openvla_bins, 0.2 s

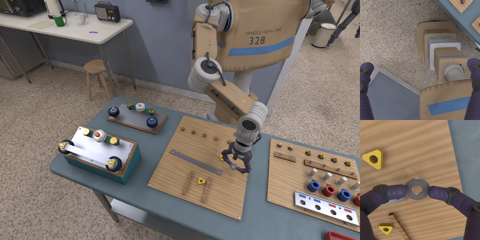R 229 200 822, 0 70 71, 72 49 -48, 26, tips 0 -25 131, 0 18 131. L 647 -324 761, 0 70 71, -93 26 -26, 126, tips 0 75 146, 0 -74 147. Base. Camera 1653, 0 -70 -71

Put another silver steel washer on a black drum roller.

116 116 127 128 128 128 23 128 128 128 128 128 128 128 128 128 128 128 128 255 128 128 128 128 128 128 128 128 128
